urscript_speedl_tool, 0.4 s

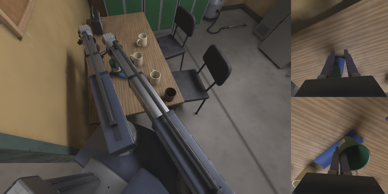R -211 682 622, 0 100 0, -49 0 87, 3. L -364 683 700, 0 100 0, 5 0 100, 30. Camera 796, 0 88 48, 100 0 0

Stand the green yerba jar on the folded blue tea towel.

speedl(in_tool([0.001, 0.004, 0.000, 0.00, 0.00, 0.00]), a=5) # right
rq_move(255) # right
speedl(in_tool([0.000, 0.000, 0.000, 0.00, 0.00, 0.00]), a=5) # left
rq_move(158) # left
